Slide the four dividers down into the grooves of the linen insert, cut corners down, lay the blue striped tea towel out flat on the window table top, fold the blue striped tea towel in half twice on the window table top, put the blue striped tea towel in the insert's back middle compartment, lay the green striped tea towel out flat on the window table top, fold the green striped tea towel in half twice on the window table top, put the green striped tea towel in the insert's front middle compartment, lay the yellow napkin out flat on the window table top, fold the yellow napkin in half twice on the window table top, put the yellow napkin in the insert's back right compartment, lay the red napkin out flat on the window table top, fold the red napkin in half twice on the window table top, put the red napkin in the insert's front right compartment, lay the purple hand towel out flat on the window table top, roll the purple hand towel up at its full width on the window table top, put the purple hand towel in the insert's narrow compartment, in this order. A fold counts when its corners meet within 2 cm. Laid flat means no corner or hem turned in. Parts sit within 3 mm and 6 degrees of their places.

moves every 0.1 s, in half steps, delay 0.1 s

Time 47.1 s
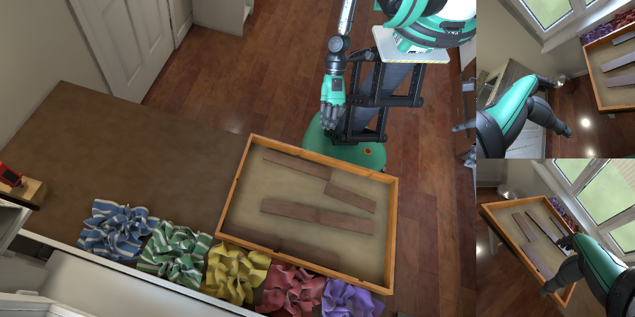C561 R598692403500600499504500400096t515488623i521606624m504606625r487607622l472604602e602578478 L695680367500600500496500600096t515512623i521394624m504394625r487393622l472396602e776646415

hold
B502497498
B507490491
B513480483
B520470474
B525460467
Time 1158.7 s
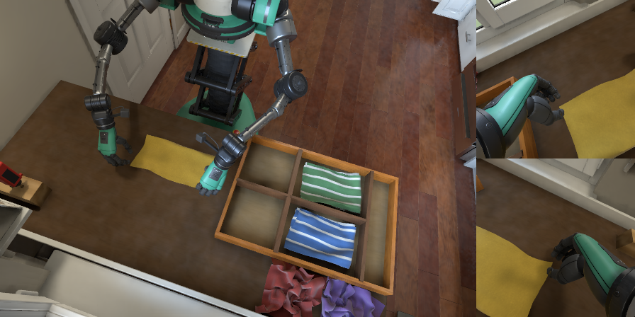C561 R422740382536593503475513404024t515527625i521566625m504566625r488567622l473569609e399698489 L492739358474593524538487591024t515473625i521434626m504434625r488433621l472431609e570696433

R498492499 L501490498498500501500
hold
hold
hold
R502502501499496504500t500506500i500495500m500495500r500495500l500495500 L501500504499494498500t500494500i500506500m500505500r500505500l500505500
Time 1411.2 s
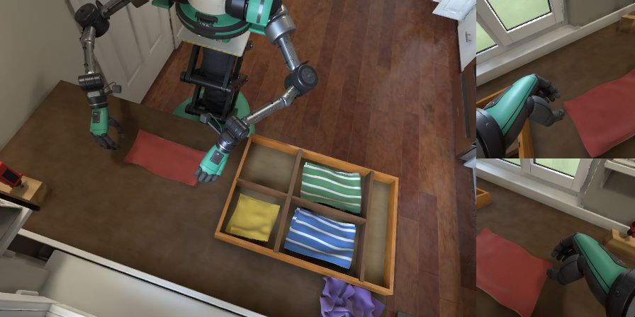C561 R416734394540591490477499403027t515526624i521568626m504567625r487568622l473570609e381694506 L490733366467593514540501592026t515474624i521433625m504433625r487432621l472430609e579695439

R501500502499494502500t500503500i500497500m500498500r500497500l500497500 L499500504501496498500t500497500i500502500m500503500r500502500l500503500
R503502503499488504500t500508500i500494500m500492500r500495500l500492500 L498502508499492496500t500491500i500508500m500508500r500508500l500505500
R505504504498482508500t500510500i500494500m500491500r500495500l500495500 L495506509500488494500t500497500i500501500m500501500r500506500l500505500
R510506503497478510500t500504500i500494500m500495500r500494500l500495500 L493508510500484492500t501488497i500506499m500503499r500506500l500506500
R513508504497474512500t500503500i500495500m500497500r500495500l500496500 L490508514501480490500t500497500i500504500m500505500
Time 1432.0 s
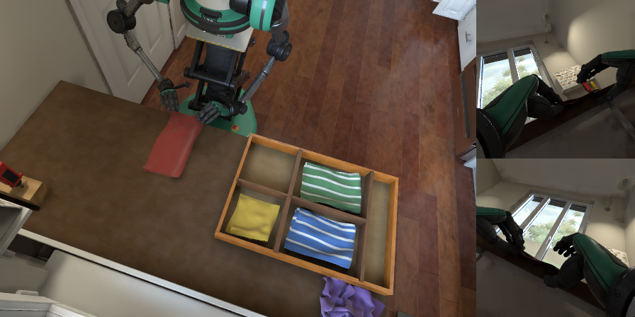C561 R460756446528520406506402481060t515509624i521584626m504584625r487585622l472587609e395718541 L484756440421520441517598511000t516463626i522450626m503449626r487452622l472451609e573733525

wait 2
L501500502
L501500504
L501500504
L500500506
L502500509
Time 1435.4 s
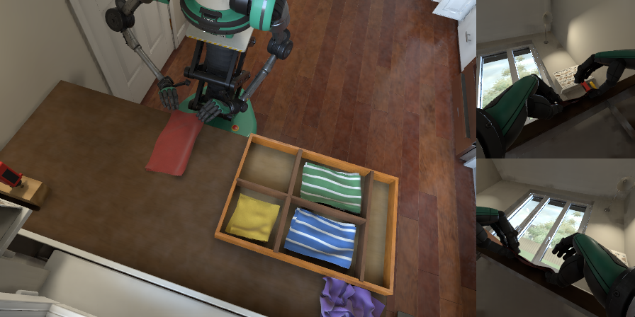C561 R460753446528520406506402480041t516519624i521574626m504574625r487575622l473578609e394717542 L484756443422521442517598512000t515463626i522450626m502449627r487452622l472451609e574732527

R498508499t499504500i500494500m500495500r500494500l500496500
R498508499t499504500i500494500m500495500r500494500l500495500
R500508500t499504500i500494500m500495500r500494500l500495500
R500508500t499503500i500494500m500495500r500494500l500495500
R501510498t499503500i500494500m500495500r500494500l500495500
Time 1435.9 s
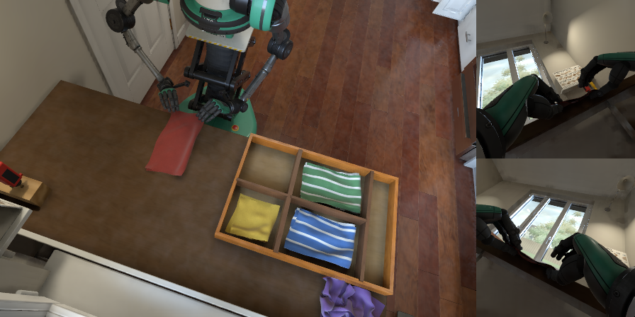C561 R459755447528520406506402481024t516526624i521565626m504566625r487565622l473570609e395718541 L484756443422521442517598512000t515463626i522450626m502449627r487452622l472451609e574732527

R499508498t499503500i500494500m500495500r500494500l500495500
R499506498t499503500i500494500m500495500r500494500l500495500
R499502498t499503500i500494499m500495500r500494500l500495500
Rt498503501i500493500m500495500r500494500l500495500
Rt498503500i500494500m500495500r500494499l500495500
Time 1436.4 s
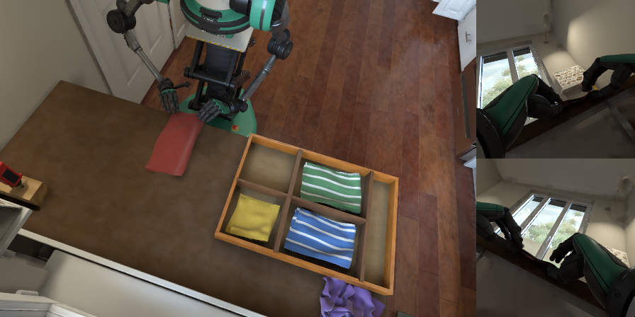C561 R459756447529520406506402480011t517531624i521555625m504558625r487555622l473562609e395718541 L484756443422521442517598512000t515463626i522450626m502449627r487452622l472451609e574732527

Rt498505500i500494499m500495500r500494499l500495500
Rt498507500i500494498m500495500r500495500l500495500
Rm500495500l500495500
Rt498509499m500495500l500495500
Rt498511499m500495500l500495500
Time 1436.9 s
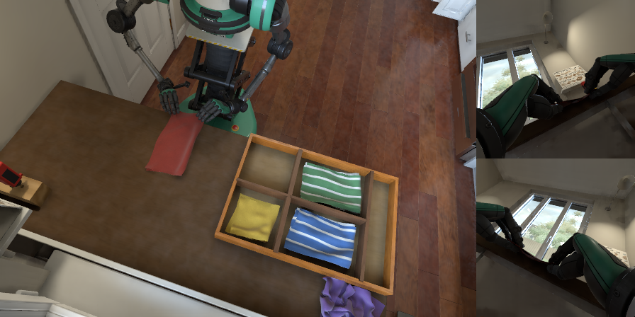C561 R459756447529521406506402480001t517533626i521548625m504550626r487548622l473554609e395718541 L484756443422521442517598512000t515463626i522450626m502449627r487452622l472451609e574732527

Rt498512498l500496500
Ri500499500m500498499
Rt500520494i499494498m500494497
Rt501530488i498487495m501491495
Rt502537483i498483492m501489494
hold
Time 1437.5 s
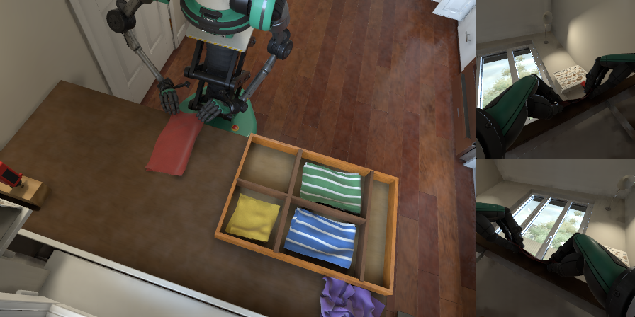C561 R459756447529521406506402480000t517535627i521549625m504550627r487547622l473549609e395718541 L484756443422521442517598512000t515463626i522450626m502449627r487452622l472451609e574732527

hold
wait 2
R498496493 L501498498
R496492493500502500500 L499494498
R496488493 L499490498502498501500
R496486491502500501500 L499488498
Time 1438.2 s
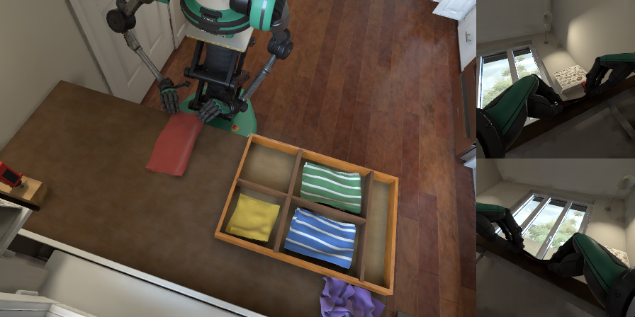C561 R460756447528521406506402480000t516536626i520549625m502549627r487547622l473549609e395718541 L484756442422521442517598512000t515462626i522450626m502450626r487452622l472451609e575732527

R497484489 L499488496502500499500
R497484489 L499488496502500499500m503509495
R498486491501502498500 L499488498t503468485
R501488498t501526490i500487495m502495497 L501488498502500501500
R500486500502500499500t500519493i501491496m501497498 L501488498502500501500
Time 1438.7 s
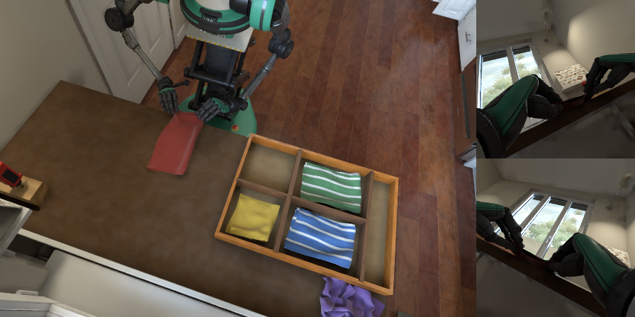C561 R459753445528522407505403478000t516538626i520550626m503546625r487547622l473549609e394717542 L484753441422523441518597514000t516462625i522449626m504451626r487453622l472451609e575731528

R500486500 L501488498
R499486498 L501488498502500501500
R501488498m501496498 L501488498
R501490498502500499500 L501490498502500499500
R501494498
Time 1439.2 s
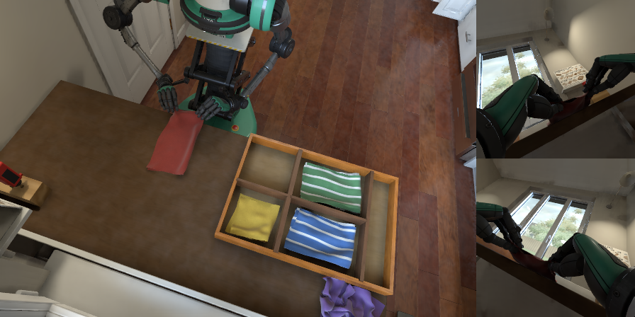C561 R459749445528523407505403477000t517538626i522550625m503547625r487547622l473549609e392715542 L484750441422523442518597516000t516462625i522449626m504451626r487453622l472451609e577731529

L500496500
hold
R500498500
hold
R498498499 L500498500
R499496498502500501500 L499494496502500501500
R498490493504500499500 L498490493504500499500
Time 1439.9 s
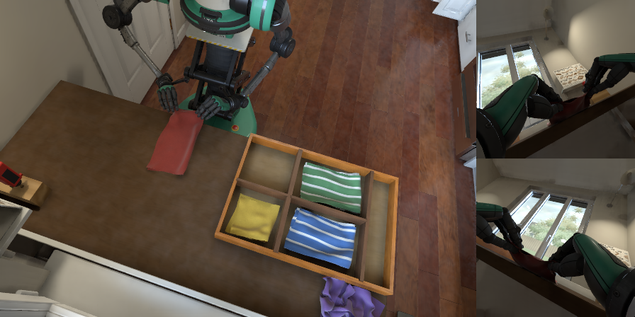C561 R459748445528524407504403476000t517538626i522550625m504547625r487547622l473549609e392715542 L484749441422524442518597516000t516462625i522449626m504451626r487453622l472451609e577731529

R496486491505500497500 L497486489505500497500
R495484488505500497500 L498484487507500498500
R496482486507500498500 L496480484507500498500
R494480484509502498500 L495478482509500498500
R494480484509502496500 L495476480509500498500
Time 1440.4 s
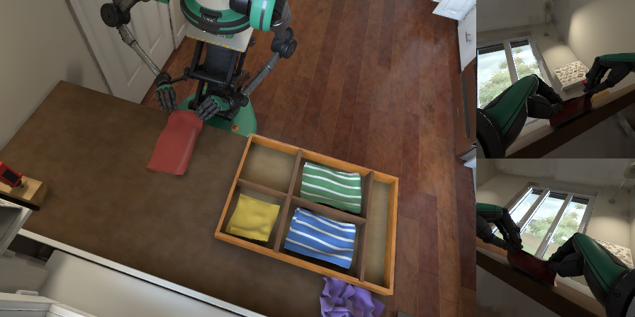C561 R458745442529529409503404471000t517538626i522550625m504547625r487547622l473549609e390712543 L483745438423529444520596522000t516462625i522449626m504451626r487453622l472451609e579731527

R496480484509500496500 L497478481509500498500
R497480482509500498500 L497480482509500496500
R495482482509500498500 L495480482509500496500
R495484482509500496500 L494482484507500496500
R495484482509500496500 L494484484507500498500
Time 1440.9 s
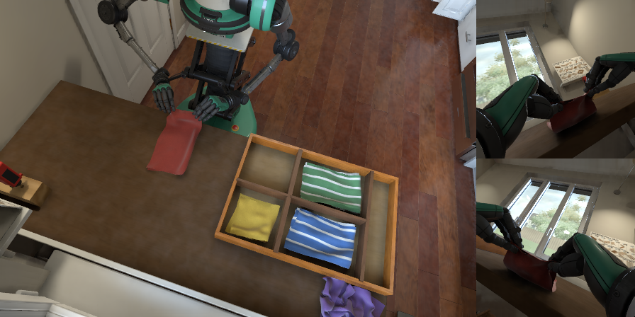C561 R457741438529535411500407464000t517538626i522550625m504547625r487547622l473549609e388710543 L482741433423535447522593529000t516461625i522449626m504451626r487453622l472451609e581731524

R497484482507500498500 L496486484509500498500
R497484482507500498500 L497486482509498496500
R495486482509500496500 L497486482509498496500
R494486484509500496500 L497486482509500498500
R494486484509500496500 L497488482509500498500
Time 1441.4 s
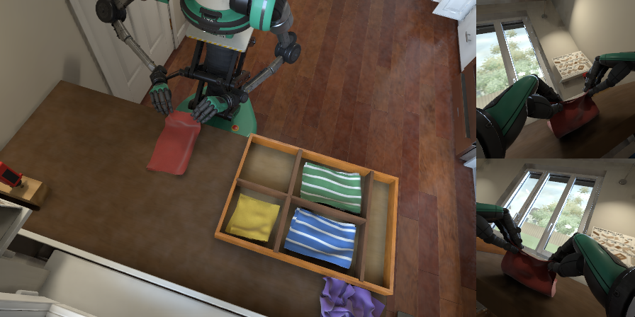C561 R456737433530541414498410457000t517538626i522550625m504547625r487547622l473549609e387708542 L481737429424541449524590536000t516461625i522449626m504451626r487453622l472451609e583731519

R496488484509500498500 L497486482507500496500
R496488484509500498500 L496486484509500496500
R496488484509500496500 L496488484509500496500
R496490484509500496500 L496490486509500496500
R496490486509500498500 L496490486509500498500
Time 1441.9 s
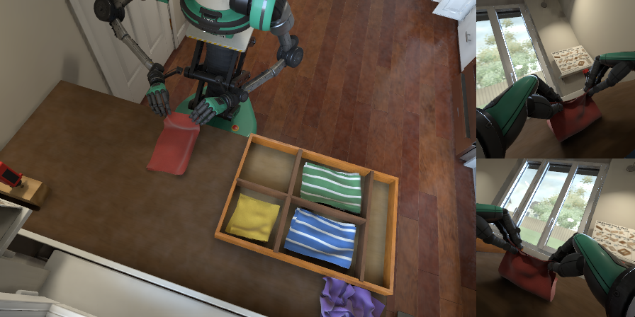C561 R455734429532547418496414449000t517538626i522550625m504547625r487547622l473549609e386707541 L480734424425547453527586543000t516461625i522449626m504451626r487453622l472451609e585731513

R495492488509500498500 L498492487509500498500
R495492488507502496500 L498492487507500496500
R498492487507502496500 L497492489507500496500
R499492487509500498500 L497492489509500496500
R498492487509500498500 L497494489509500498500
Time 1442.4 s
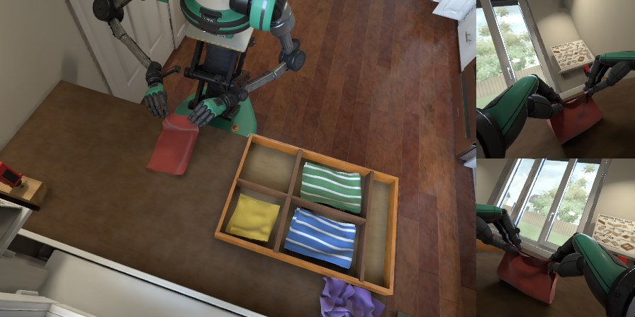C561 R454733426532552421493418443000t517538626i522550625m504547625r487547622l473549609e385706539 L479732421427552457529582550000t516461625i522449626m504451626r487453622l472451609e586730507

R496494491507500498500 L497494489507500498500
hold
hold
hold
hold
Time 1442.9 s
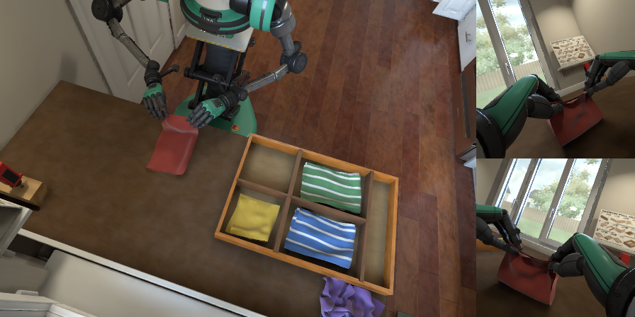C561 R453732424533555424492421439000t517538626i522550625m504547625r487547622l473549609e385705538 L478732419428556459530579554000t516461625i522449626m504451626r487453622l472451609e587730503

hold
hold
R498498493504500499500 L499496496504500499500
R497494489507500498500 L497494489507500498500
R496492486509500496500 L498492487509500496500
R498492487509500496500 L498494487509500496500
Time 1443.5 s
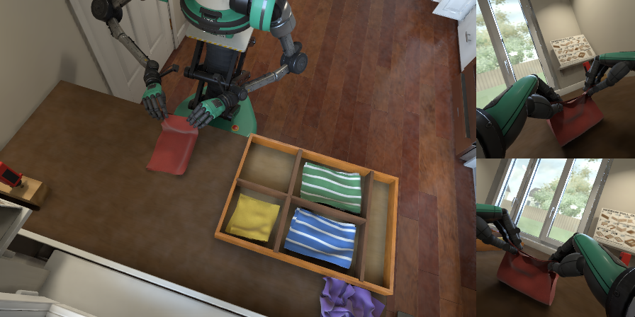C561 R453732423534557425491423437000t517538626i522550625m504547625r487547622l473549609e385705537 L478731418428557461531577555000t516461625i522449626m504451626r487453622l472451609e587729501

R497492489509500496500 L497494489509500496500
R497492489509500496500 L497494489509500496500
R496494491509500498500 L499494489509500498500
R497494489509500498500 L499494487509500498500
R497494489509500498500 L498496487509500496500
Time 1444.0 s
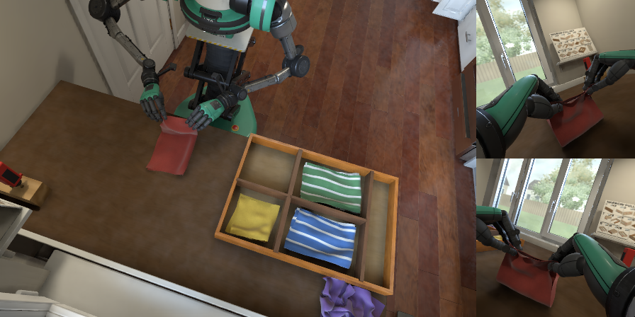C561 R452730420536562430489428431000t517538626i522550625m504547625r487547622l473549609e383703534 L477730415429562466533572562000t516461625i522449626m504451626r487453622l472451609e589728494

R497494489509500496500 L498494487509500496500
R497496489509500496500 L498494487509500496500
R497496489509500498500 L498494487509500496500
R498496487509500498500 L498496487507500498500e502488471
R496496486509500496500 L497496489507500498500
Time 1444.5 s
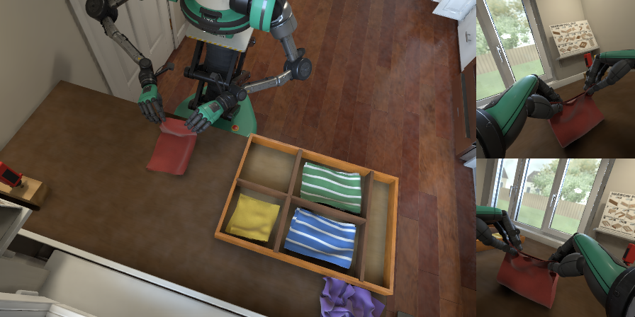C561 R451729417537567435488434425000t517538626i522550625m504547625r487547622l473549609e382700531 L477729412431567471535565567000t516461625i522449626m504451626r487453622l472451609e589726487

R497496489509500496500 L497496489509500496500
R496496491509500498500 L497498489509500496500
R495496488509500498500 L498498487509500496500
R495496488509500496500 L498496487509500498500
R497496489509500496500 L497496489509500496500
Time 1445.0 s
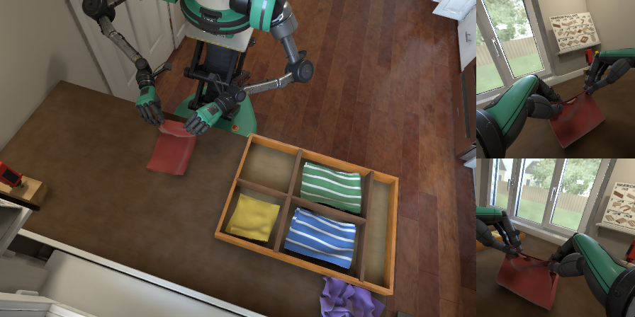C561 R451729414539571441486441420000t517538626i522550625m504547625r487547622l473549609e381696527 L476729409433570476537559572000t516461625i522449626m504451626r487453622l472451609e589723480

R497498489509500496500 L497498489509500496500
R497498489509500498500 L495498488509500496500
R497496489507500498500 L496496486509500498500
R497496489507500498500 L498496487507500498500
R497498489509500496500 L497496489507500496500
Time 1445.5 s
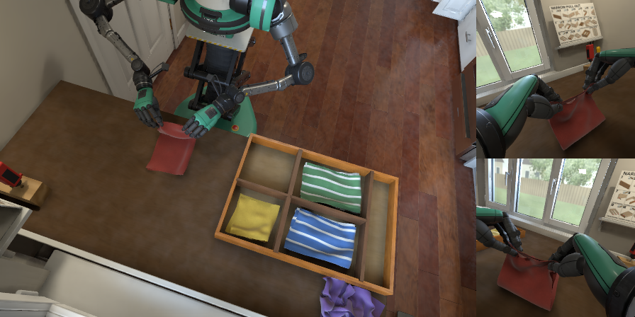C561 R450728411541574447484448416000t517538626i522550625m504547625r487547622l473549609e381693522 L475728405435574483538551577000t516461625i522449626m504451626r487453622l472451609e588720474

R497498489509500498500 L496498491507500496500
R496498491507500498500 L498498491507500498500
R498498493 L500498494504500499500
R499498498502500499500 L499498496502500499500
hold
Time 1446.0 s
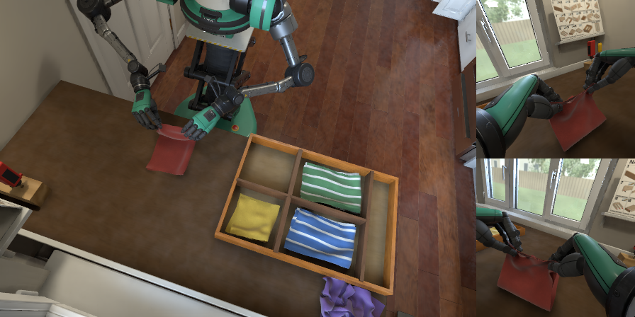C561 R449728408543576451483453413000t517538626i522550625m504547625r487547622l473549609e381690520 L474728403436576487539546579000t516461625i522449626m504451626r487453622l472451609e587719471

hold
R500500500
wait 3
R499500496504500499500 L499500496504500499500
R498502491507500498500 L498502491507500498500
R496506484509500496500 L498504485509500496500
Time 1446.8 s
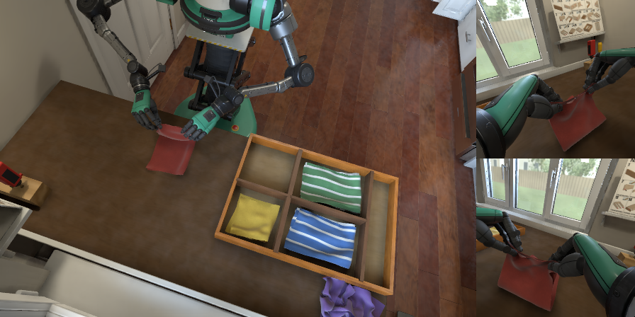C561 R449728408543577452483455412000t517538626i522550625m504547625r487547622l473549609e381690519 L474728403437577488539545580000t516461625i522449626m504451626r487453622l472451609e587718470

R495508482512500495500e501478475 L497506482511500497500
R494508477516500496500 L493506479516500496500
R494508476518500495500t500521493i498490497 L492510477516500494500
R493510473518500495500t500524491i498489495m501495497 L493510473516500494500
R493510473518500495500t501526490i498487495m501494497 L493510473518500495500
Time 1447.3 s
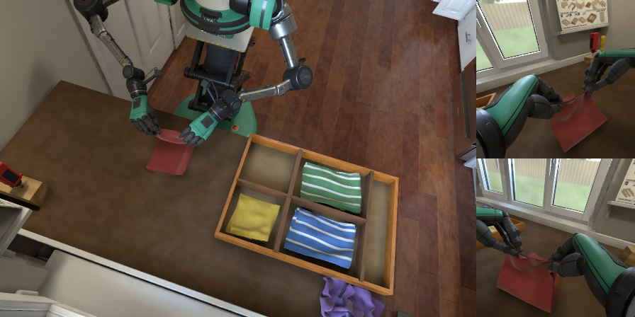C561 R448730403546580462482466408000t517538626i522551626m504547625r487547622l473549609e381684513 L473730398440580497541534585000t516461625i522449626m504451626r487453622l472451609e584716464

R493510473518500495500t501527488i497484493m501493496 L493510475518500495500
R493510473518500495500t501529487i496482493m500492496 L493510475516500494500
R493512475518500495500t501528488i497483493 L495510474516498494500
R493510475518500495500t501529487 L494512476518500495500e476484474
R493512473516500494500t501527488 L494516476519500493500
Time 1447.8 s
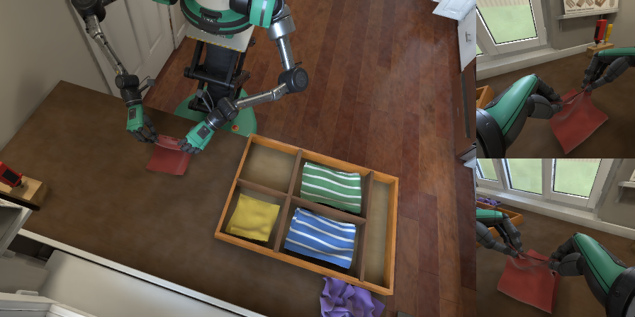C561 R446734397550583475481483403000t516540625i520552626m503547625r487547622l473549609e384676503 L471733392444582509542519589000t516461625i522449626m504451626r487453622l472451609e578714457

R493514473516502494500t503529486i502481492 L493516475516500494500
R492522477518502495500t503532485i502480492m502493496e525478463 L494522477516500494500
R492524477518500495500 L494522477516500494500
R493526475516500496500t501528487i500481492 L494524477516500494500
R494528477516500496500t500526489i498483493m501494496 L495526480516500494500
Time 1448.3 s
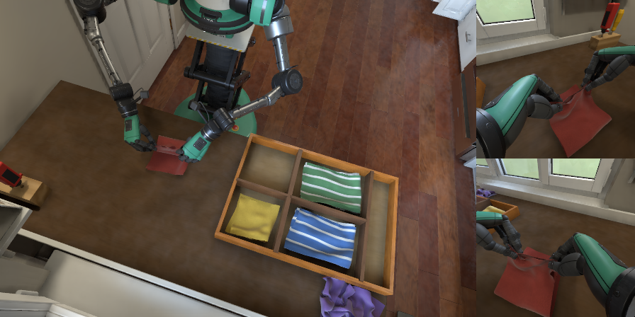C561 R445739391555583487480499402000t518541625i521552626m504547625r487547622l473549609e390670494 L470738386448582523543502590000t516461625i522449626m504451626r487453622l472451609e570711452

R493526479516500496500t499517494i499488496m500496498 L495528480514498494500
R495526482514500494500 L495526480514498494500
R496524484512502495500t499517494 L495522482512500495500
R498520487511502497500 L496518484509500496500
R499514489509500498500i500488496 L499514489507500498500
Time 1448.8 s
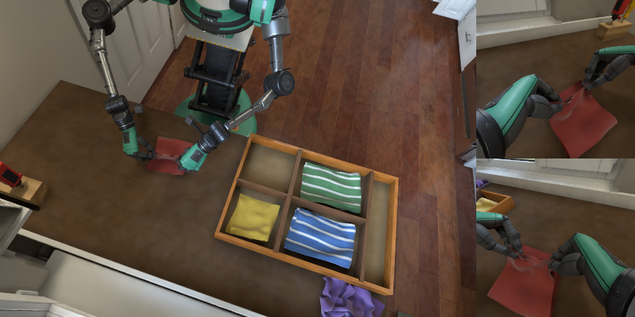C561 R443746386559581498480513403000t517540625i520553626m504546625r487547622l473549609e397678488 L468745381452581534542488590000t515461625i522449626m504451626r487453622l472451609e561709448

R498508493504500499500 L500508494505500497500
R499504498 L501504498502500499500
hold
R500500500500500500500
L500498500
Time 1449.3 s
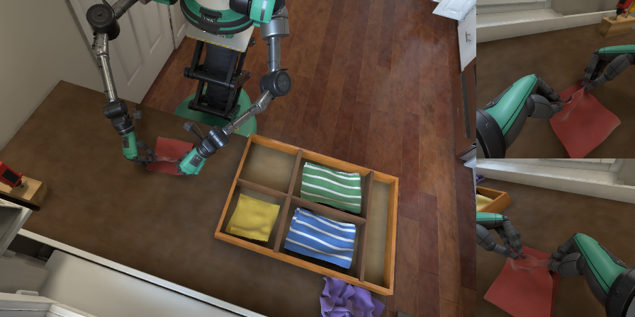C561 R443748384559580502480517403000t518540625i522552626m504546625r487547622l473549609e400680486 L468747380453580537542484589000t515461625i522449626m504451626r487453622l472451609e558708447

hold
hold
R499500498 L499502498
R498504493 L499504496502500499500
R496506491502500499500 L496508493
R495506488 L494510490502500499500
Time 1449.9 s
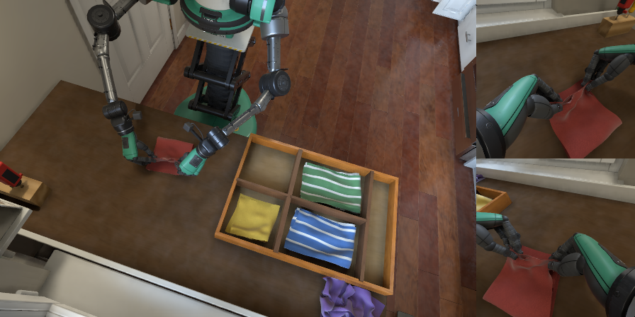C561 R443749384559580502480517403000t518540625i522552626m504546625r487547622l473549609e401681486 L468748379453580538542483589000t515461625i522449626m504451626r487453622l472451609e557708447

R495508488502500499500 L496510491502500499500
R497508489502500499500 L498510491502500499500
R496506491 L498508493502500499500
R498504493502500501500 L497504495
L497502497
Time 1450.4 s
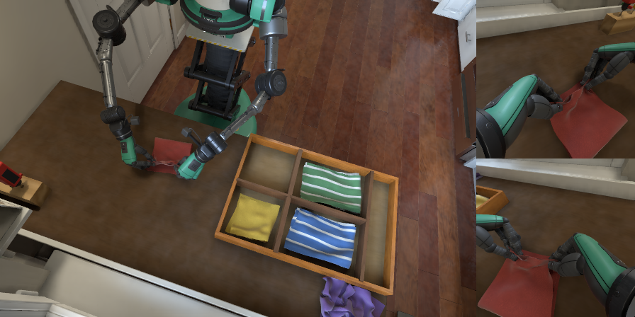C561 R442751381560580504480520404000t518540625i522552626m504546625r487547622l473549609e406684483 L467751377454579540542480588000t515461625i522449626m504451626r487453622l472451609e553707445

hold
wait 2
R500500500
Rt498514495i498491497m500499499r500502500l499501500 Lt503472488i497516493m501507496r500498500l500498500
Rt498503498i499501500m500508500r499510501l499508501 Lt501488494i499503498m500496498r499490501l499492501
Rt497490499i499512500m500518500r500515500l499515501 Lt499506499i498489500m500485499r499485500l499482501
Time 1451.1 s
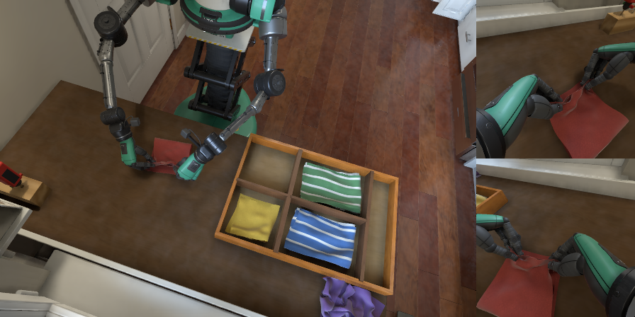C561 R442751380560580504480520404000t518540625i522552626m504547626r487548622l472550609e406684482 L466751376454579540542480589000t516461625i524449626m504450626r487453622l472451609e552706445

Rt498486499i499515499m500520500r500515500l500516500 Lt498514500i497485500m500483499r500485500
Rt499486499i500514498r501509499l501509499 Lt500517501i497483499r501491499l501491499
Rt500493500r500507500l501508499 Lt500510500i498491499m500494500r501492500l501494499
Ri500503500 Lt500503500i499497500r500494500
Rr500503500 Lr500496500
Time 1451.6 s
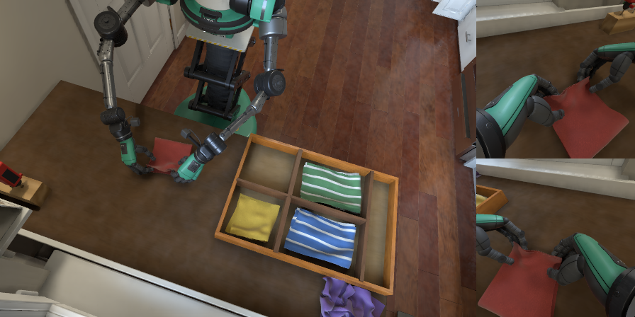C561 R442751380560580504480520404027t515526624i521568625m504568625r487566622l472568610e406684482 L466751376454579540542480588028t515475624i521432625m504432625r487435621l472432609e552706445

hold
Ri500499500 Lr500498500
hold
hold
R496496499 L502496499
R493492496 L506492493r500499501
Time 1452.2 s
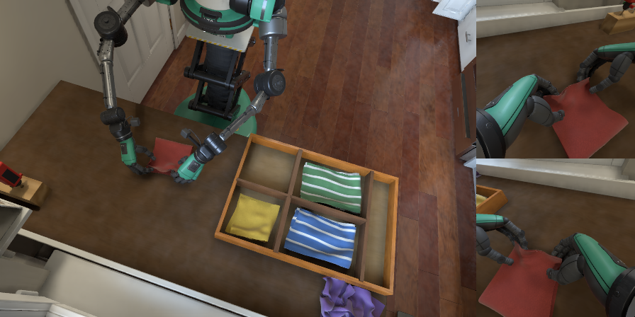C561 R442751380560580504480520404028t515525624i521568625m504568625r487569622l472571609e406684482 L466751376454579540542480588028t515475625i521432625m504431625r488431621l472429609e552706445

R487486494 L512484489
R483482495498500499500 L516478486498498501500r500501500
R478476498496500501500 L520472487496498501500
R475468501493500502500 L524468488493500502500
R473464507491500504500 L528466489491500504500
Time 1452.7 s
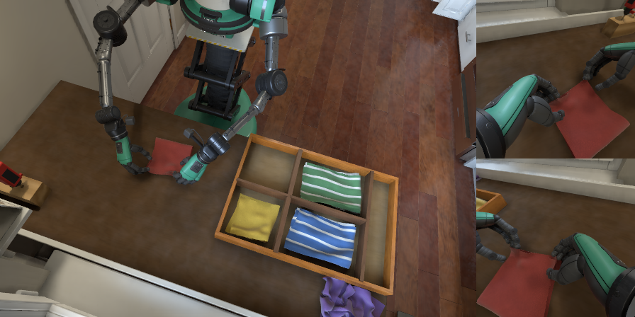C561 R438748379560580503480519404028t515525624i521568625m504568625r487569622l472571609e405683483 L470747374453580538541482589028t515475625i521432625m504431625r488431622l472429609e554705445

R476464512489500503500e462474525 L531466492489500503500
R479468517486500504500 L532466497487500502500
R482468518484500506500 L535466500484502504500
R487470523484498506500 L536468504484502506500
R490468526482498505500 L536470506483500508500
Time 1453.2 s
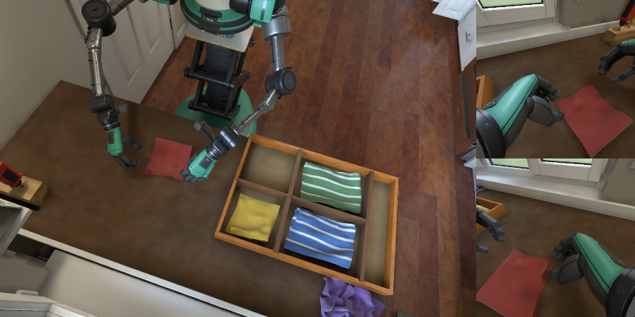C561 R432739382557582494480507402028t515525624i521568625m504568625r487569622l472571609e395677490 L477738372451582529542493590028t515475625i521432625m504431625r488431622l472429609e564705446

R490470526484500504500 L534472505483500508500
R492474523486500504500 L529476502486500506500
R493482517489500503500 L522482502489500503500e533496509
R497488512491500502500 L516488502493500502500
R498492508 L510492503495500503500
